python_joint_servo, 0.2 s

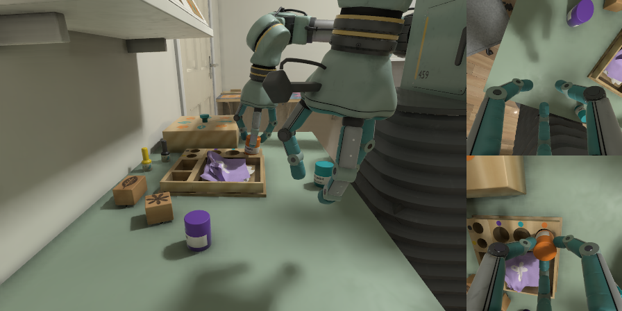R joints 98 21 -101 109 -126 103 86, 472 -70 71, 15 -10 -98, -86 49 -18, 33, tips 0 -23 146, 22 12 146, -21 12 146. L joints 86 66 -75 134 -123 111 3, 377 268 120, 13 -11 -98, 85 -49 17, 42, tips 0 29 146, 26 -15 147, -25 -15 146. Torso joints 261. Base. Camera 455 566 261, 10 -93 -35, -99 -10 -3
right.servo_j([1.717, 0.365, -1.763, 1.905, -2.207, 1.801, 1.495])
right.gripper.move(0.033)
right.move_thumb(0.000, -0.023, 0.146)
right.move_index(0.022, 0.012, 0.146)
right.move_middle(-0.021, 0.012, 0.146)
left.servo_j([1.510, 1.150, -1.301, 2.347, -2.151, 1.933, 0.045])
left.gripper.move(0.042)
left.move_thumb(0.000, 0.029, 0.146)
left.move_index(0.026, -0.015, 0.147)
left.move_middle(-0.025, -0.015, 0.146)
torso.move(0.261)
base.move(0.000, 0.000, 0.000)

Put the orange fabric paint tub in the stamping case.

right.servo_j([1.687, 0.398, -1.725, 1.821, -2.107, 1.776, 1.383])
right.gripper.move(0.017)
right.move_thumb(0.000, -0.015, 0.143)
right.move_index(0.011, 0.006, 0.141)
right.move_middle(-0.011, 0.006, 0.142)
left.gripper.move(0.043)
left.move_thumb(0.000, 0.029, 0.147)
left.move_index(0.026, -0.015, 0.146)
left.move_middle(-0.026, -0.014, 0.147)
